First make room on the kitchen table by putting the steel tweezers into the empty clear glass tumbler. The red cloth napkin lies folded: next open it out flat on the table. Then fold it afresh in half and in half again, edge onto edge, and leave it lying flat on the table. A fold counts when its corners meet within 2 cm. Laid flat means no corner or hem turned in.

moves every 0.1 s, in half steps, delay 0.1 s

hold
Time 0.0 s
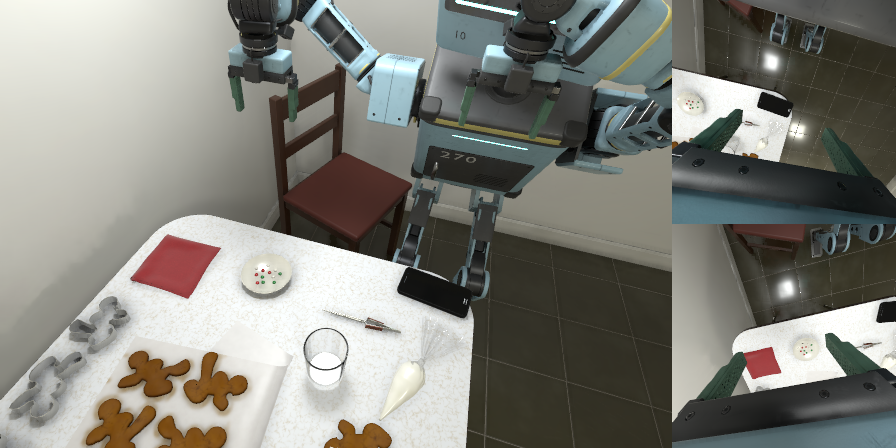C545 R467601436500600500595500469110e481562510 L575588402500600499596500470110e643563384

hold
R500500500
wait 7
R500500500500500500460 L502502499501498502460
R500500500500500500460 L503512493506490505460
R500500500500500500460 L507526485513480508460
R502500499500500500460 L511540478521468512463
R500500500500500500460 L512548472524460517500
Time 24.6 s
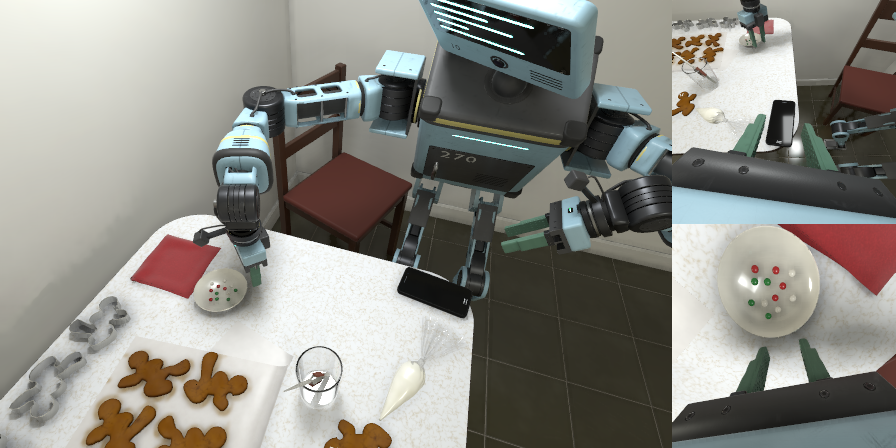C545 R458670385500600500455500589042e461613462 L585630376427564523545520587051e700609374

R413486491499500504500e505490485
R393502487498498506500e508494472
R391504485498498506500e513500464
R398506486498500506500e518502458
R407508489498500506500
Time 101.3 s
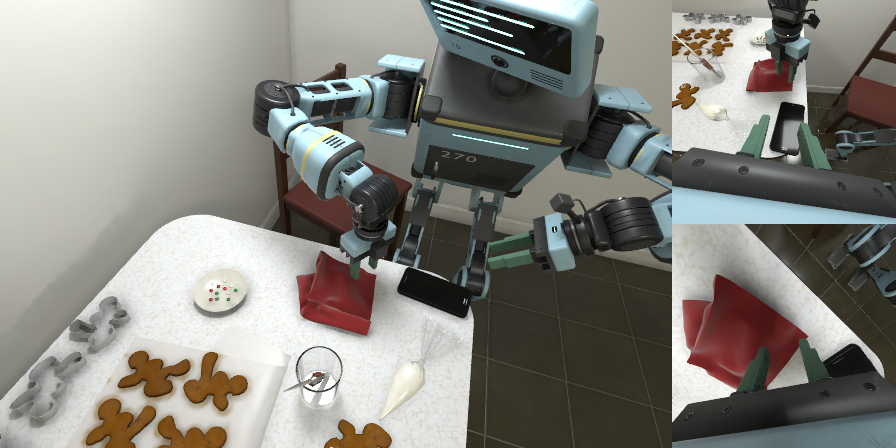C545 R522669386500600500583500555042e471602442 L581636372422560521537516591040e700608374

L502498501502500501500
R500500500
hold
R501508498
R500522497
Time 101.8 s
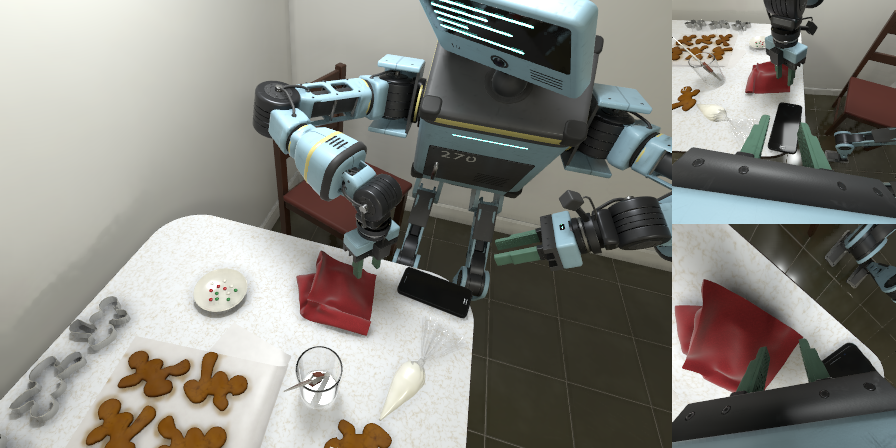C545 R523670387500600500584500554042e471602442 L581635372422559521537517591040e700608374

R500532497e502506494
R500534497
R500524497
hold
hold
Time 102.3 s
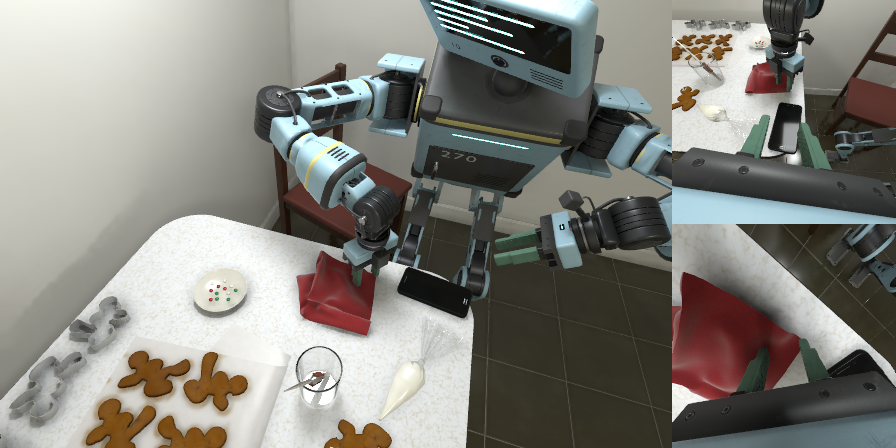C545 R523677386500600500584500554042e472604440 L581635372422559521537517591040e700608374

hold
R500502500
R500508500
R500510500
R501508498
hold
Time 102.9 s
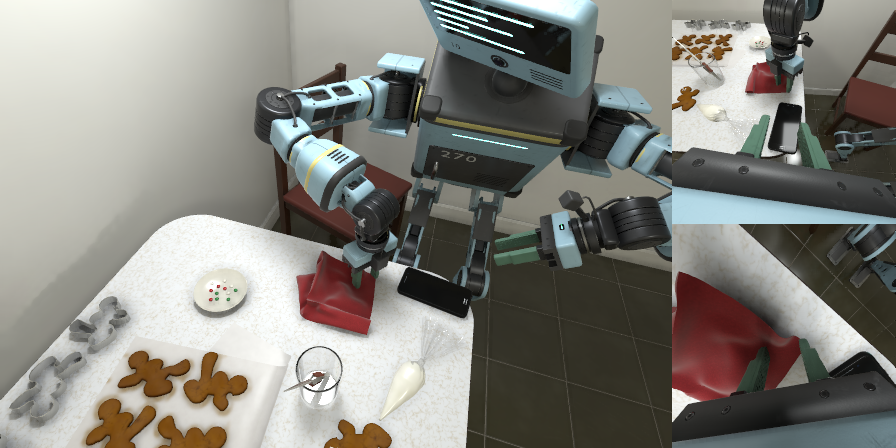C545 R523678386499600500584500554042e472605440 L581635372422559521537517591040e700608374

hold
hold
R502504501
hold
hold
R500504500500500497494
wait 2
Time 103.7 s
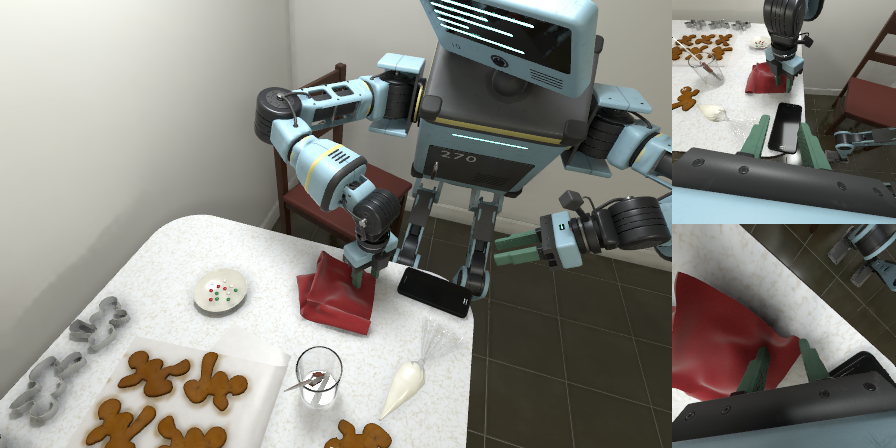C545 R523678386500600500584501554037e472605440 L581635372422559521537517591040e700608374

R502504501501498498494
hold
R502504501501500498494
hold
R502504501501500498494
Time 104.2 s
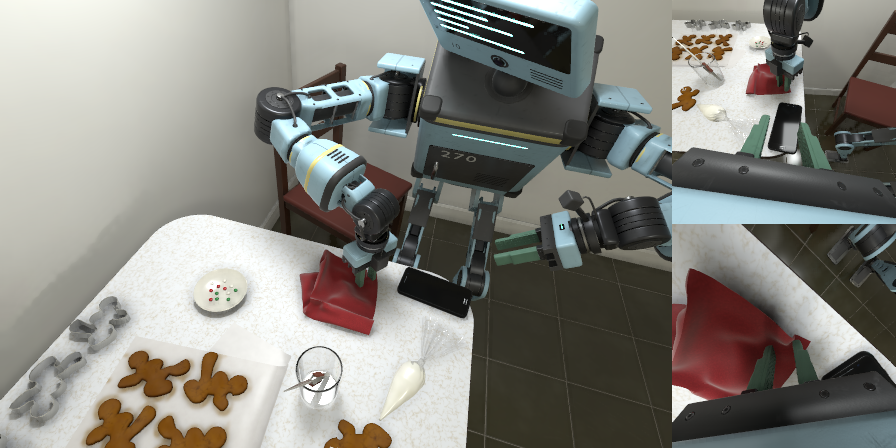C545 R523678386500600500584500554025e472605440 L581635372422559521537517591040e700608374

hold
R502506501500500500494
hold
R500504503501500498495
hold
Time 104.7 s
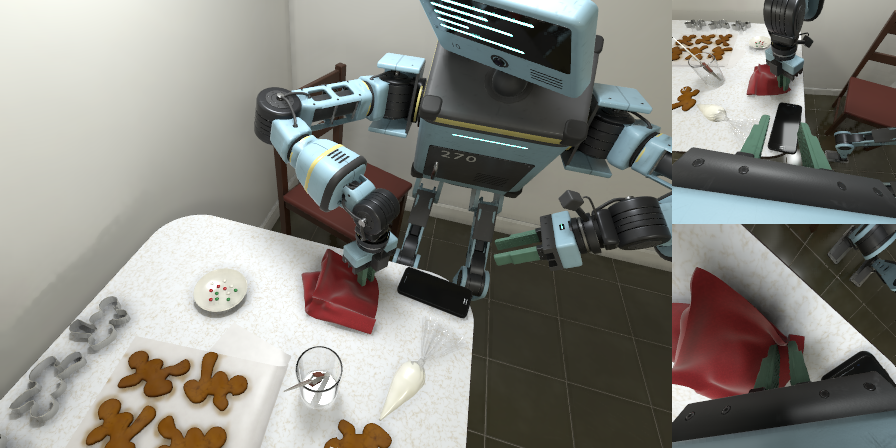C545 R523678386500600499584501554008e472605440 L581635372422559521537517591040e700608374

R500504500501500498497
hold
R502504501500500500497
hold
hold
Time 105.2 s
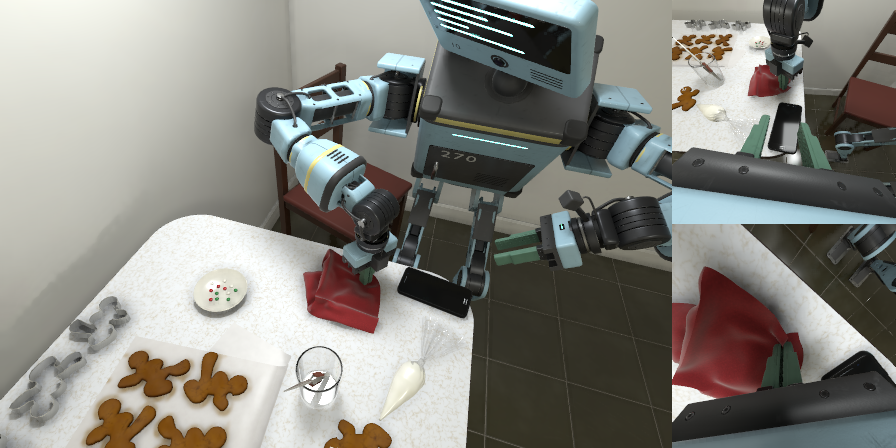C545 R523678386500600500584500554002e472605440 L581635372422559521537517591040e700608374

R499504502501500498504
hold
hold
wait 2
R496480499
R493460496
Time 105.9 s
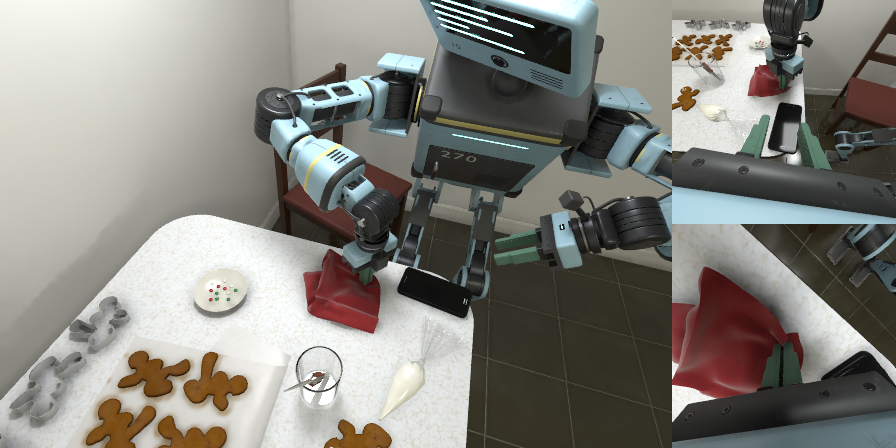C545 R523678386500600500584500554002e472605441 L581635372422559521537517591040e700608374

R490450494
R491454495
R494472498500502503500
hold
R501500498500500500500
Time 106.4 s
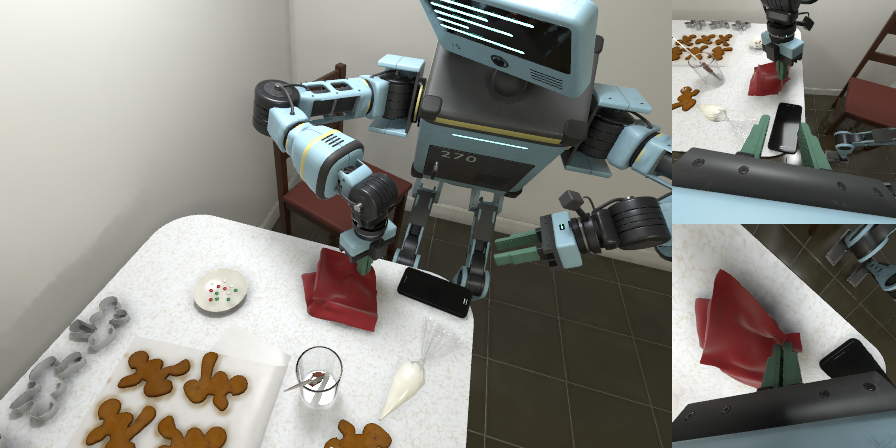C545 R521667385500600500584500554002e471601442 L581635372422559521537517591040e700608374

hold
R500500500
hold
R500496500500502500500
R496482499500510500500
R491466495500522500500
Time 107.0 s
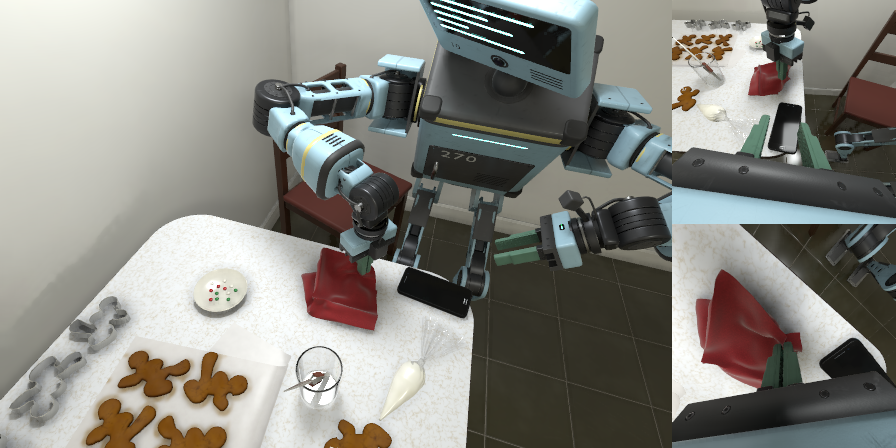C545 R521667385500600500585500552002e471601442 L581635372422559521537517591040e700608374

R487450494498532499500e499474510
R482438493497538500500e500468513
R480424493497546500500e500466516
R477418493498554499500e503462515 L500502500
R477410490498556499500 L496500499502498501500
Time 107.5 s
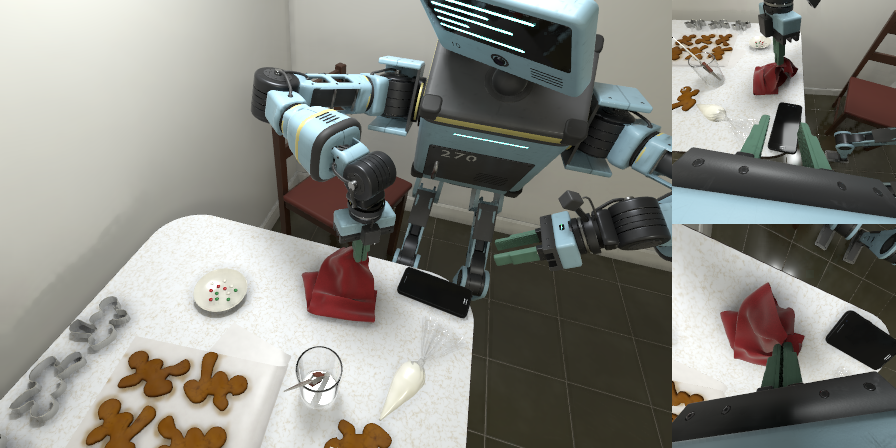C545 R517650383500600498598500519002e471592446 L581635372422559521537517591040e700608374

R477410490498556499500 L492500501502498504500
R477412493498556499500 L486502501502496507500
R477414496497556500500 L479502500505496510500
R477414499497558500500e510460513 L473502501508494512500
R477414499497558497500e512458513 L469502500508492515500
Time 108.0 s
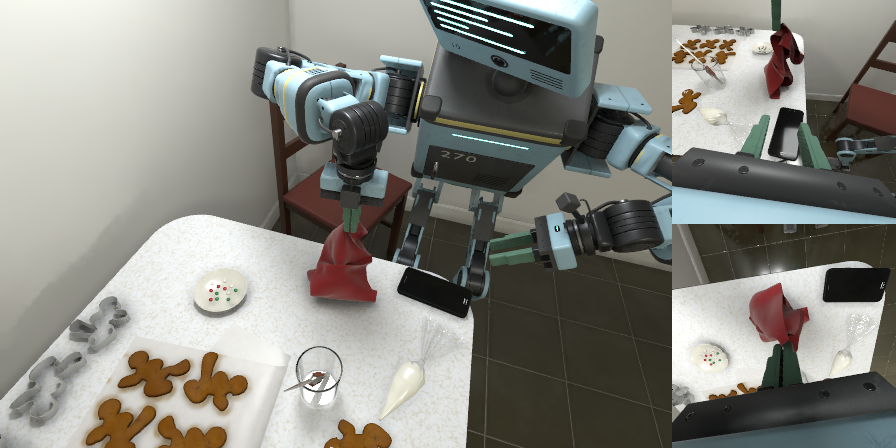C545 R510626381500600496594498467002e473582450 L577636372418553521534516593040e698610373

R477414499497556497500e512462513 L465502501508490518500
R477416502497556497500e510474506 L459502502510490519500
R477412502497556497500e511478499 L456502502511490520500
R479412500497556497500 L455504501513490522500
R480414501497552497500 L453504499514488523500
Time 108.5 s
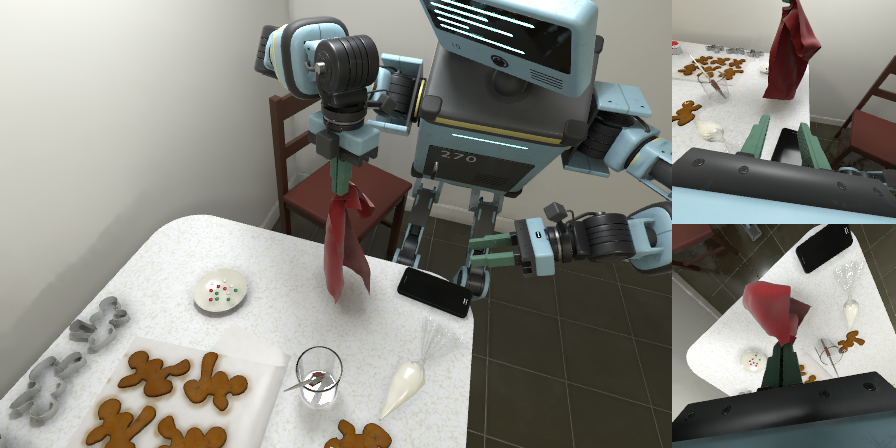C545 R504602382501600493564494423002e476574451 L567636373408536517523511597040e693616371

R483420501497544497500 L452504498513488522500
R486430501497534497500 L456502496513490519500
R489444501496526499500 L463502497511492518500
R493460502497518500500 L473502498508494512500
R497472500498512499500 L483502498503496508500
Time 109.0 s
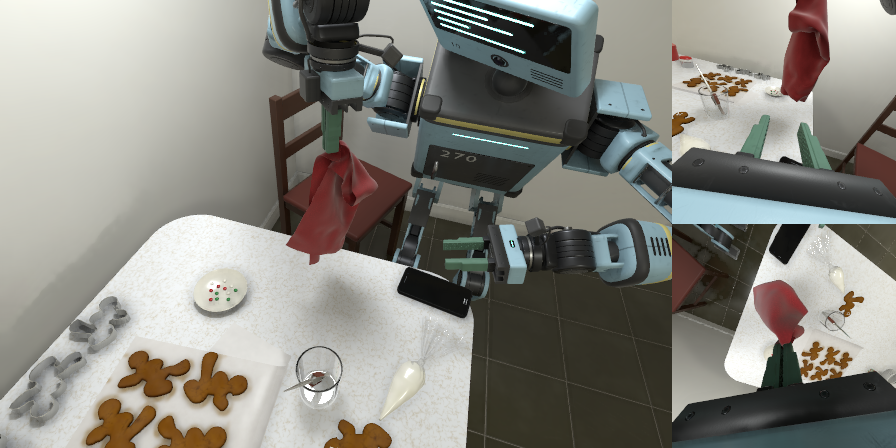C545 R500583382501599490534490406002e481567451 L555637372402517512513503599040e685622369

R498486499 L492500501502498504500
Re505492504 L497500500
hold
R499500502499500502500
hold
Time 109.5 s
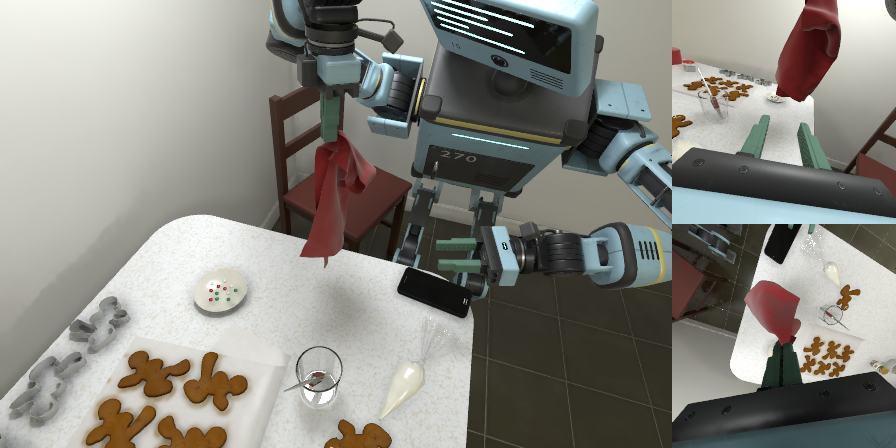C545 R500580382501599490530490405002e482565451 L553637372402514511512502599040e685623369

R500500500
hold
hold
hold
hold
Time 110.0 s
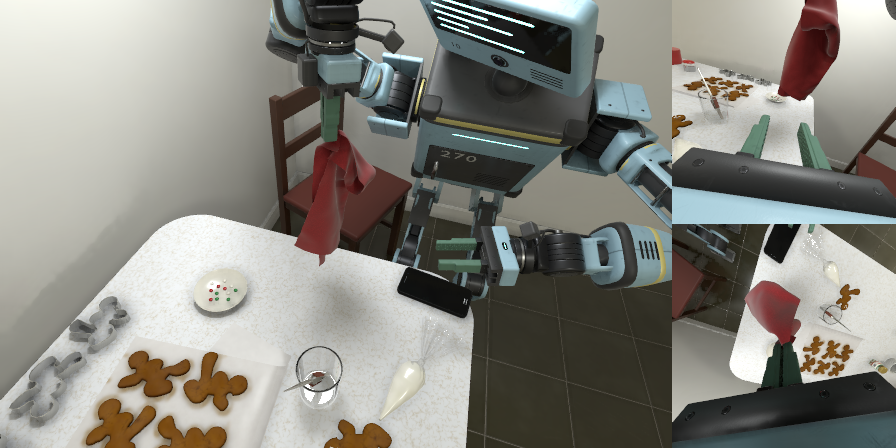C545 R500580382500599489530490405002e482565452 L553637372402515511512502599040e685623369

hold
hold
hold
hold
hold
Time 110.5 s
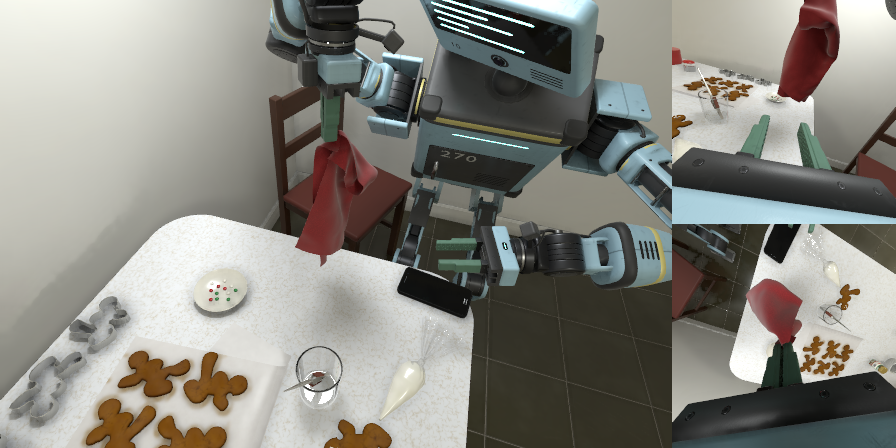C545 R500580382500599489530490405002e482565451 L553637372402515511512502599040e685623369

hold
hold
hold
hold
hold
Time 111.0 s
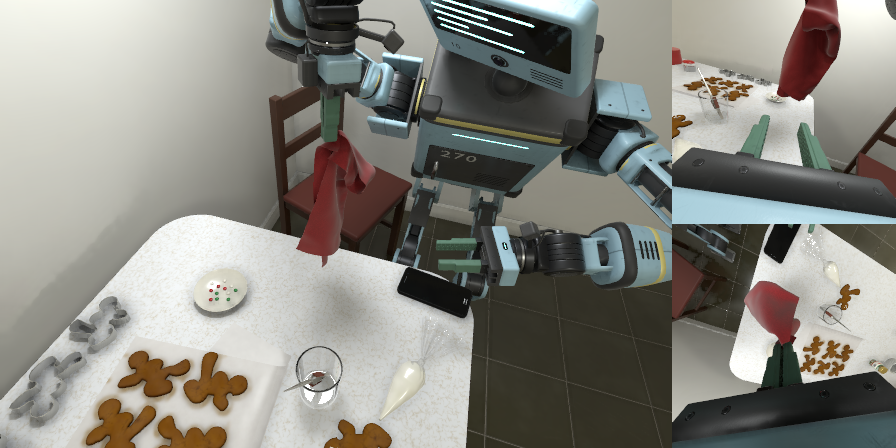C545 R500581382500599489530490405002e482565451 L553637372402515511512502599040e685623369

hold
hold
hold
hold
hold
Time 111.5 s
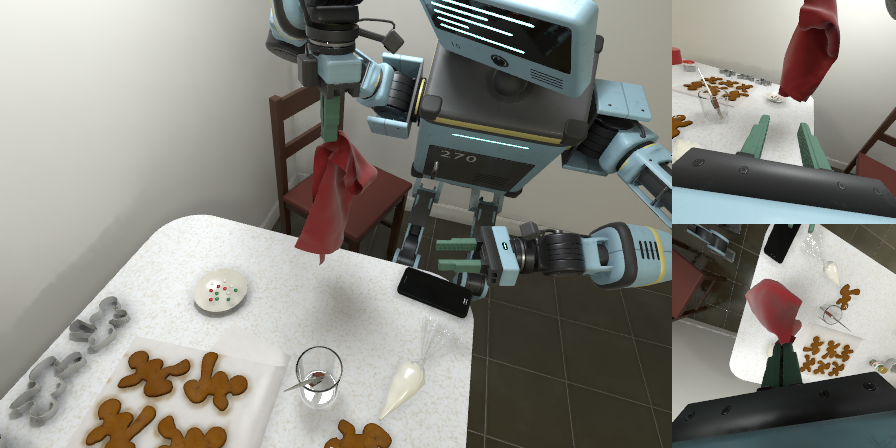C545 R500580382500599489530490405002e482565452 L553637372402515511512502599040e685623369

hold
hold
hold
hold
hold
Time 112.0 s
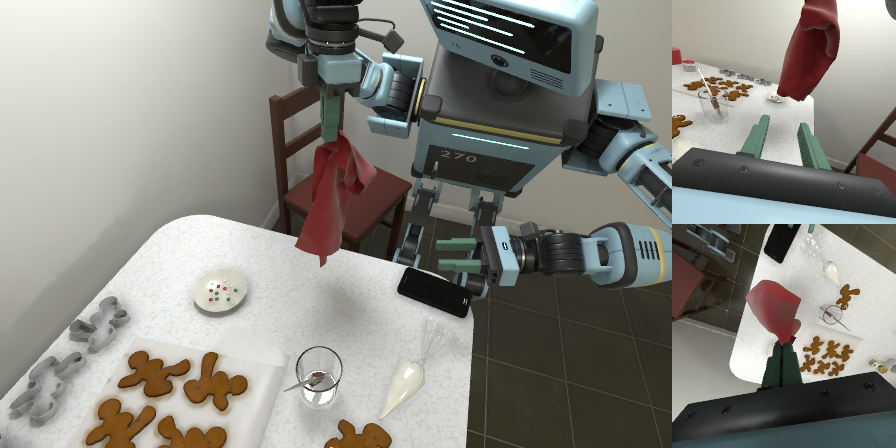C545 R500580382500599489530490405002e482565452 L553637372402515511512502599040e685623369

hold
hold
hold
hold
hold
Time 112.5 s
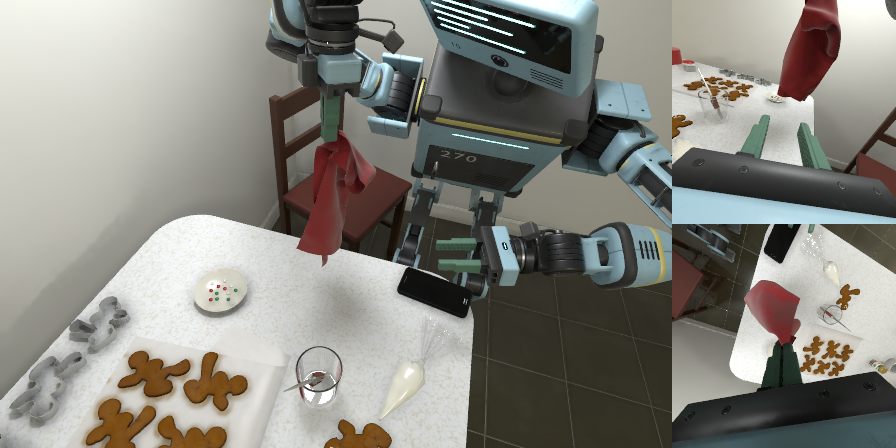C545 R500580382500599489530490405002e482565452 L553637372402515511512502599040e685623369

hold
hold
hold
hold
hold
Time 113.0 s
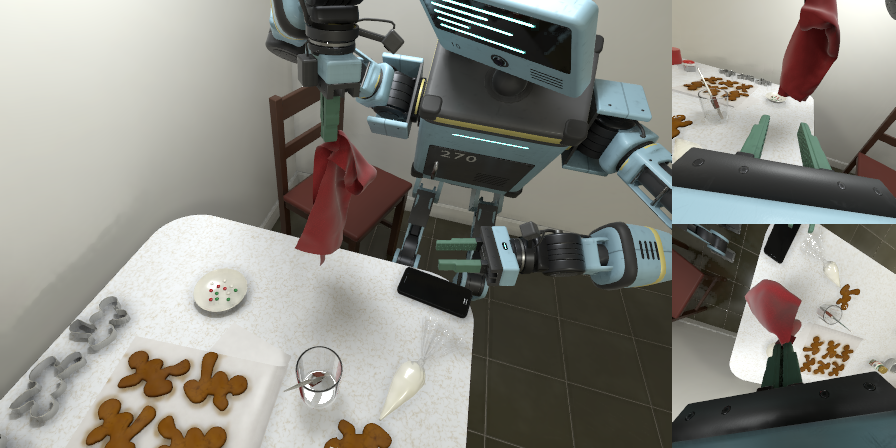C545 R500580382500599489530490405002e482565452 L553637372402515511512502599040e685623369

hold
hold
hold
hold
hold
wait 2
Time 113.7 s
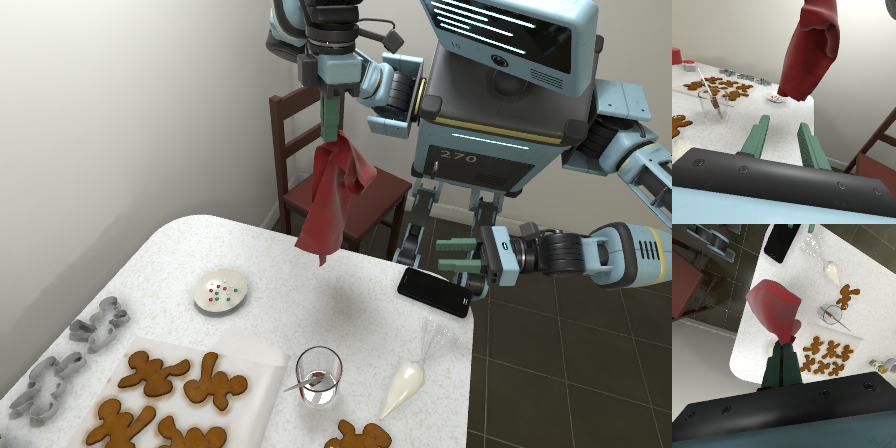C545 R500580382500599489530490405002e482565452 L553637372402515511512502599040e685623369

hold
hold
hold
hold
hold
R500500500502488501500 L498502499
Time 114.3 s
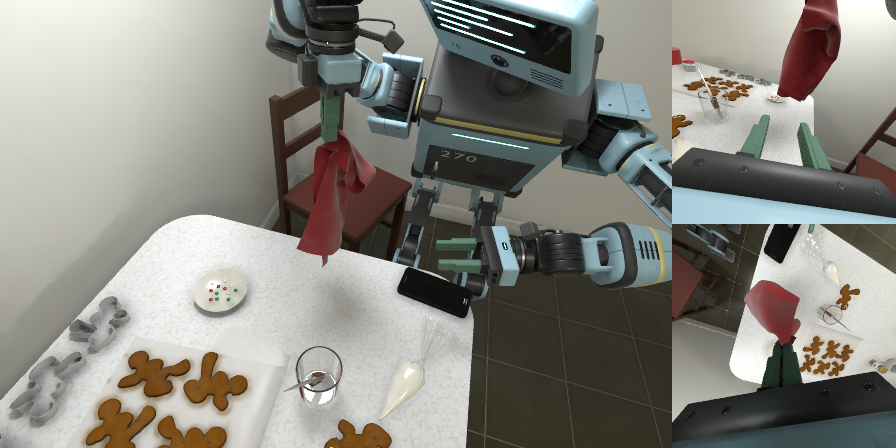C545 R500580382500599489530490405002e482565452 L553637372402515511512502599040e685623369

R500500500500474503500
R498500499500464503500 L497504497
R498500499502456504500 L494504498
R501500498500446506500 L494506498
R501500498499440507500 L494506498501500498500
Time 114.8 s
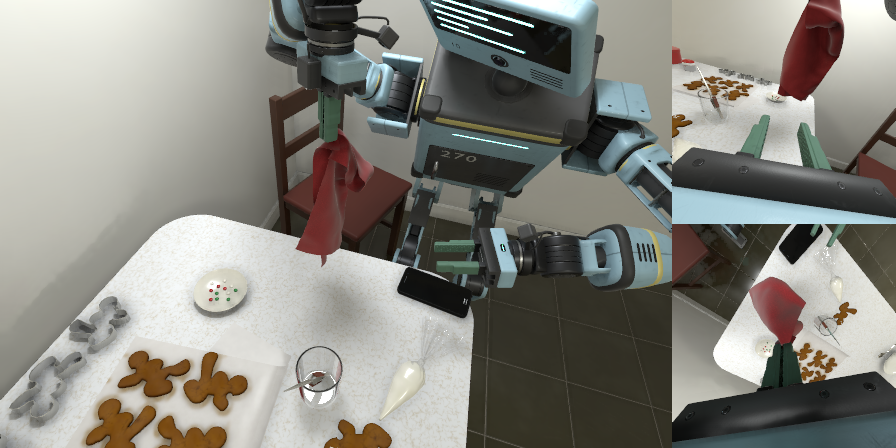C545 R500581382501599490563492423002e482567450 L552638372402515511512502599040e684624368

R500500500499438507500e500502497 L494506498
R500500500502436507500 L493506496
R500500500502436507500e503500497 L494506495498500499500
R500500497500436506500 L495506496
R501500498500436506500e500498500 L494506498
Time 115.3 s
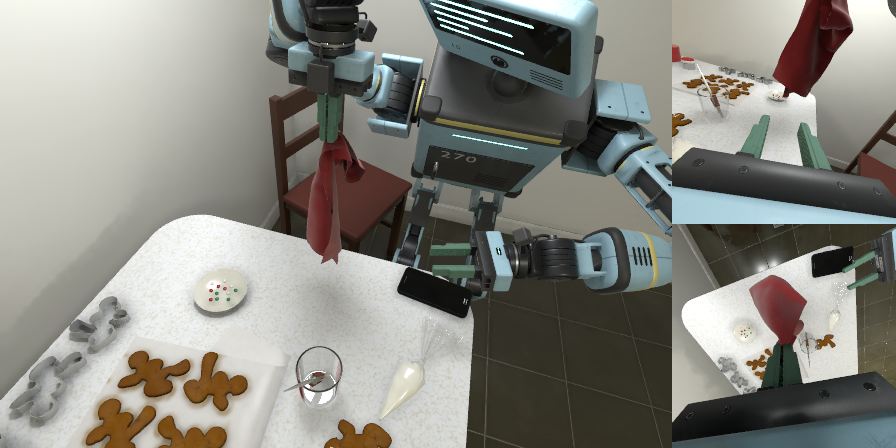C545 R500581382500599490596497472002e482568449 L551639371402516511512502599040e682625368

R500500500501436508500 L493506496501500498500
R500500500499438507500e500498500 L494506498
R498502499500444506500 L494506498
R498500499500454506500e502498501
R501500498502464504500 L497502497
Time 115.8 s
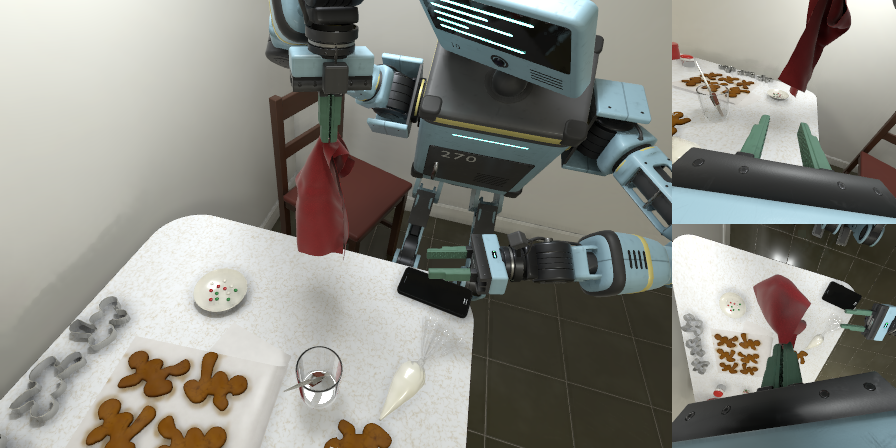C545 R500581381500599489597503525002e482568449 L549641370402516511512501599040e680626368

R501498498500470503500 L497502497
R500500500500476503500 L498502499500500497500
L498502499
R500500500500496500500 L500500500500500500500
hold
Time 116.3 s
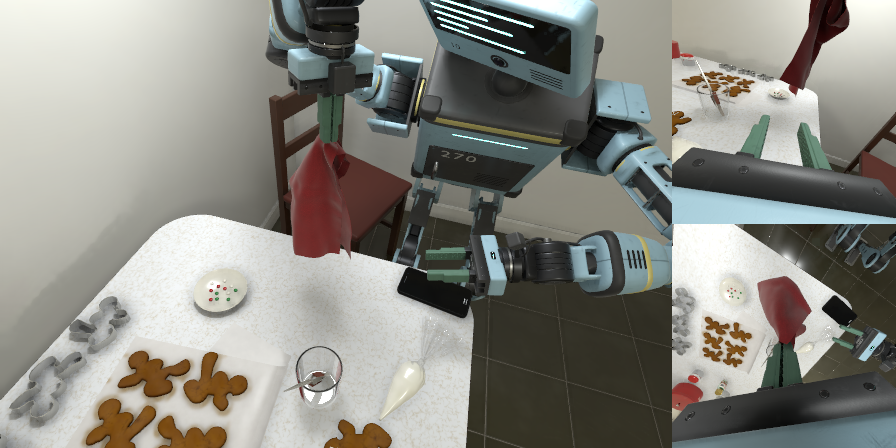C545 R500581381500599490591504541002e482568449 L549641370402517511512501599040e680626368

hold
hold
hold
hold
hold
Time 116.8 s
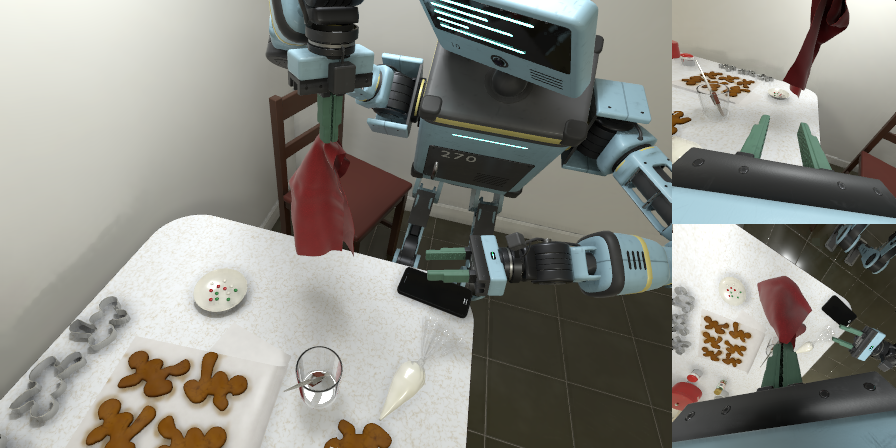C545 R500581381500599490591504541002e482568449 L549641370402517511512501599040e680626368

hold
hold
hold
hold
hold
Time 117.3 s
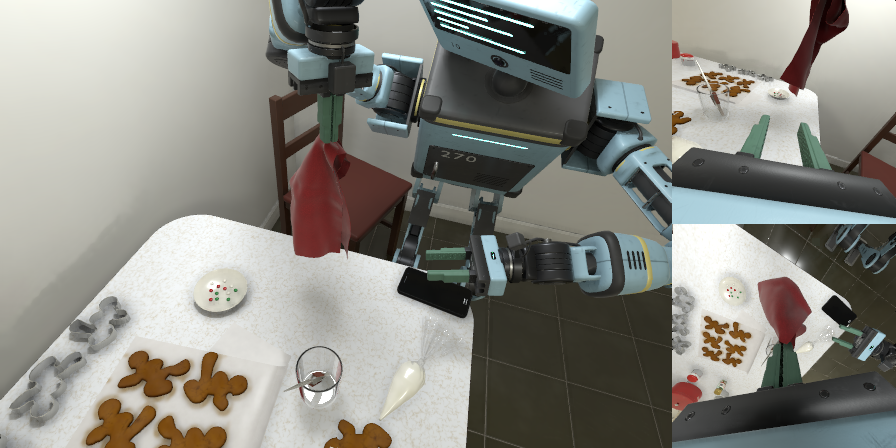C545 R500581381500599490591504541002e482568449 L549641370402517511512501599040e680626368

hold
hold
hold
hold
hold
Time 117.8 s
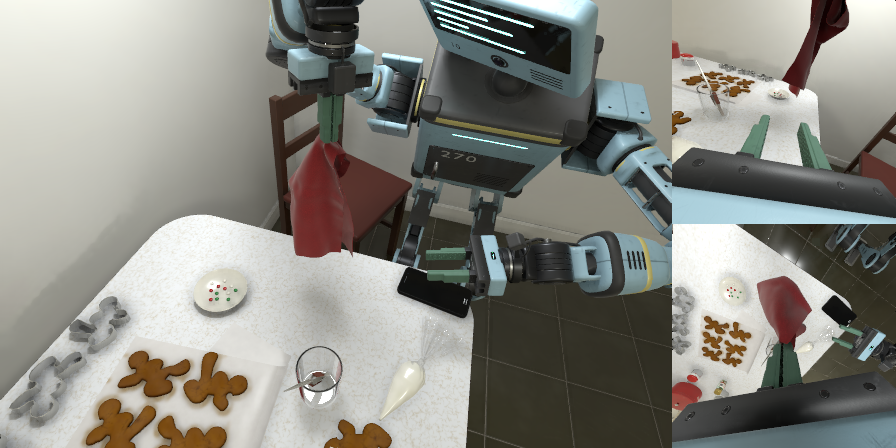C545 R500581381500599490591504541002e482568449 L549641370402517511512501599040e680626368

hold
hold
hold
hold
hold
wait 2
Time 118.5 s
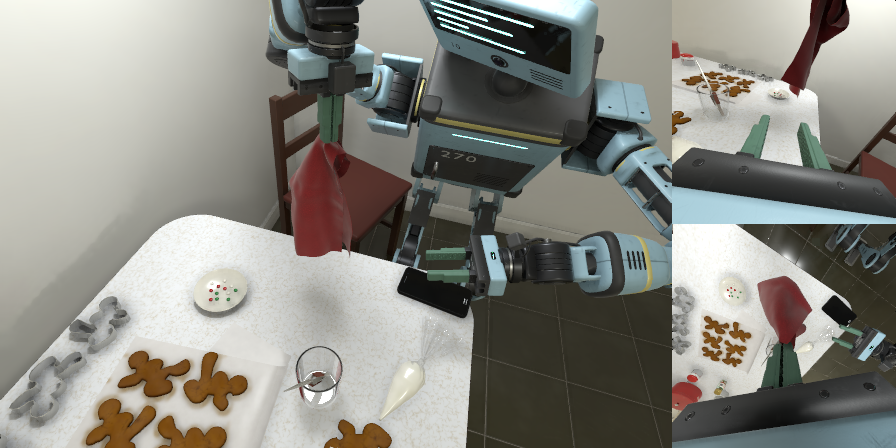C545 R500581381500599490591504541002e482568449 L549641370402517511512501599040e680626368

hold
hold
R500500500500490500500 L495496503
R500500500500480503500e502496504 L489494509
R498500499500472503500 L484490513500500503500
R501500498500464503500 L483488514
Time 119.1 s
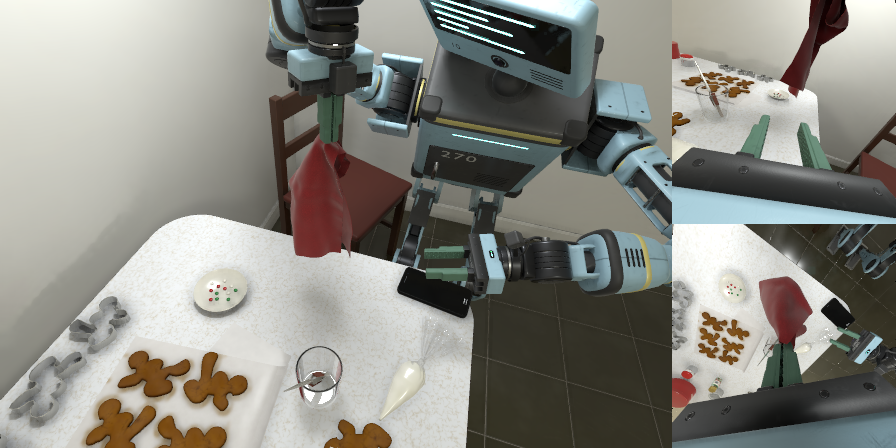C545 R500581381500599490586505550002e482568449 L547640371402517511512501599040e677623367

R501502496500456506500e501500498 L478486516500500503500
R501502496500452506500 L474482518502500504500
R501500498500450506500 L475482520502500504500
R500502497500450506500e500500500 L476484519500500503500
R500500497499452504500 L474484518500502503500
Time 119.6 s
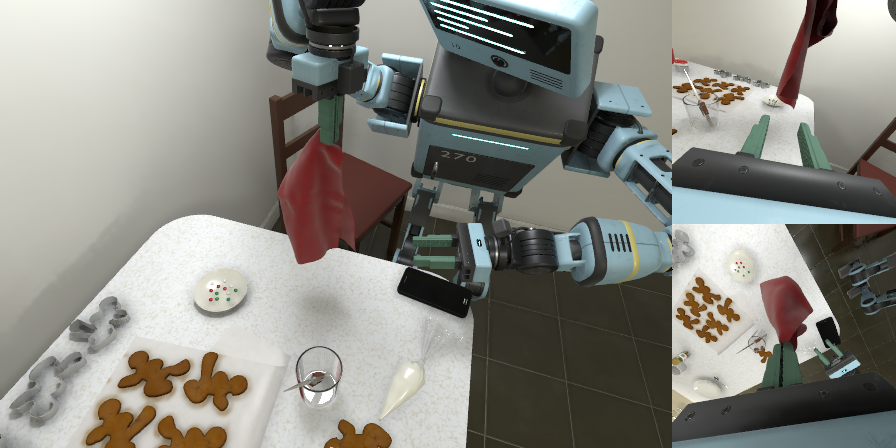C545 R500581381500599490557508582002e482568448 L541636376402513512512501599040e670611365

R501500498499456504500 L477484517500502503500
R500502497500462503500e501500498 L481488516500500503500
R500500497500468503500 L484488513500500503500
R501498498500476503500 L488492511
R501500498500484503500 L493494505502500501500
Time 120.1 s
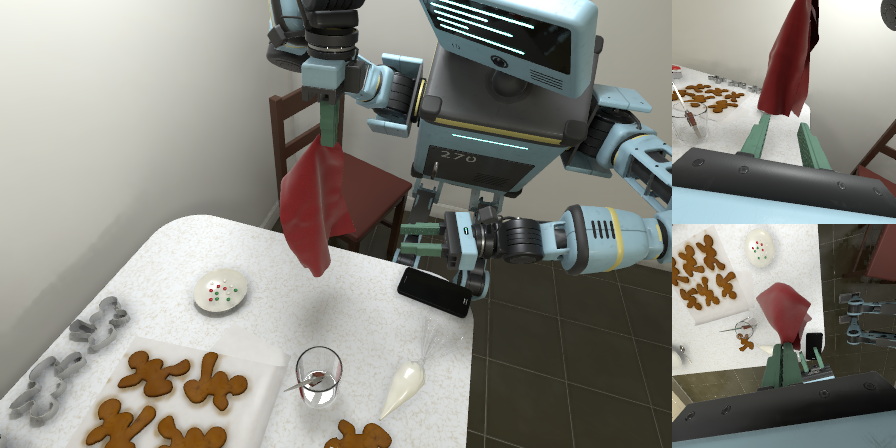C545 R500581380501599489524510597002e482569447 L536633380401511513513501599040e664606365

L496496502
R500500500500498500500
L499500502
hold
hold
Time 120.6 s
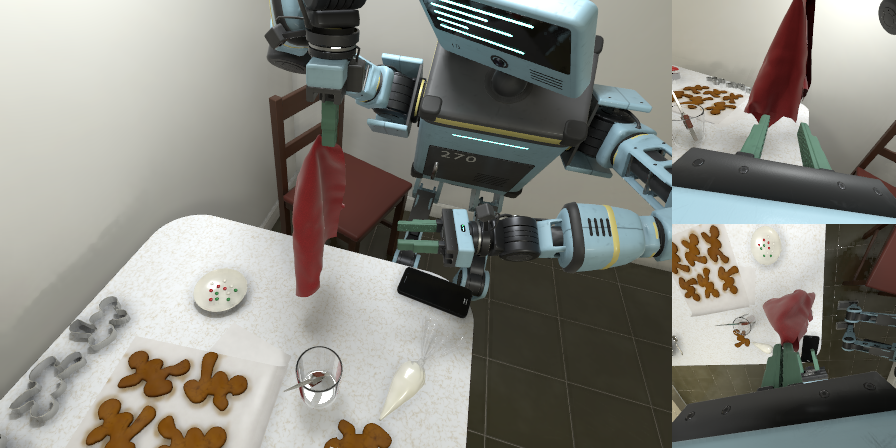C545 R500581380501599489519510598002e482569447 L535632380401510513513500599040e663605365

hold
hold
hold
hold
hold
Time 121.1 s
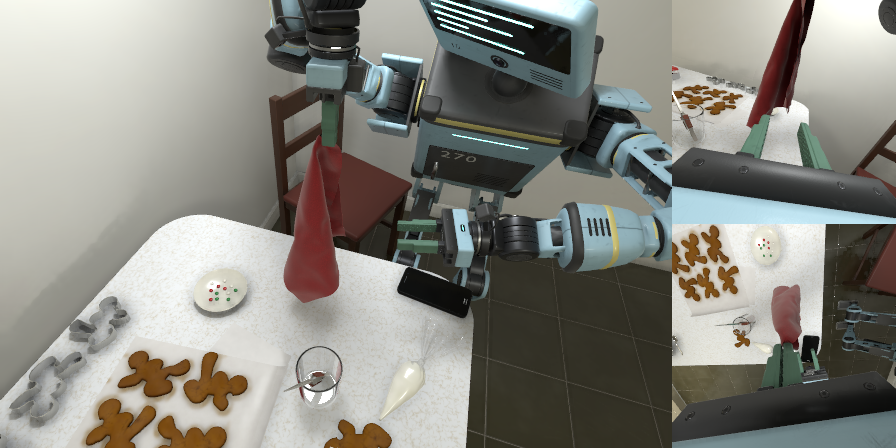C545 R500581380501599489519510598002e482569447 L535632380401510513513500599040e663605365

hold
hold
hold
hold
hold
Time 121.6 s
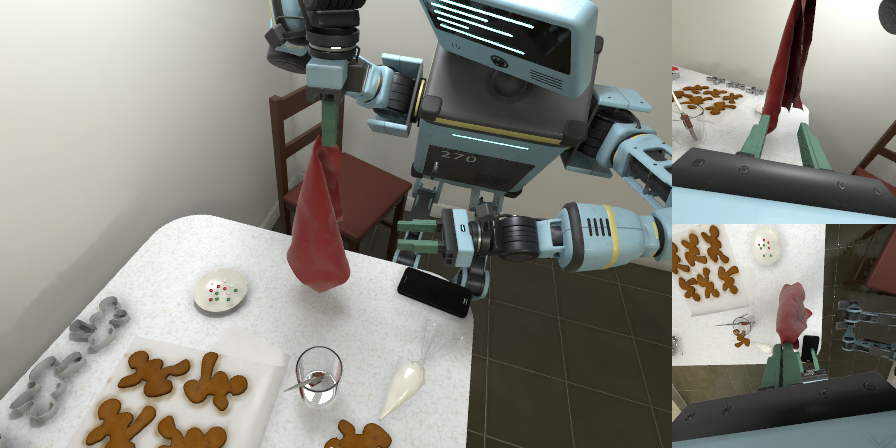C545 R500581380501599489519510598002e482569447 L535632380401510513513500599040e663605365

hold
hold
hold
hold
hold
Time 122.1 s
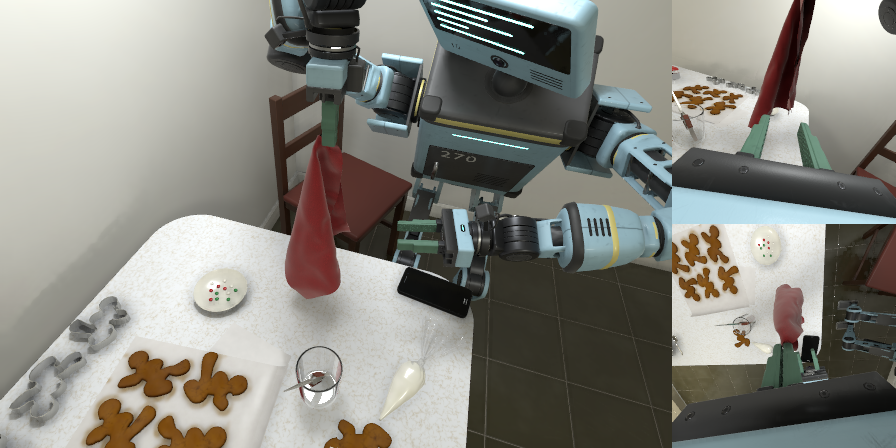C545 R500581380501599489519510598002e482569447 L535632380401510513513500599040e663605365

hold
hold
hold
hold
hold
